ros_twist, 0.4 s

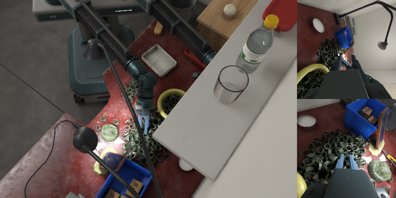R 811 168 52, 63 -14 -76, -4 -99 15, 16. L 787 341 164, 54 -79 -29, 5 -32 95, 32. Camera 1284 80 1399, -42 9 -90, 14 99 3

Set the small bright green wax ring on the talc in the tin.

right_twist: {linear: {x: 0.000, y: 0.000, z: 0.007}, angular: {x: 0.00, y: -0.05, z: 0.00}}
right_gripper: {position: 0.015}
left_twist: {linear: {x: -0.009, y: -0.001, z: 0.002}, angular: {x: 0.00, y: -0.02, z: 0.01}}
left_gripper: {position: 0.032}
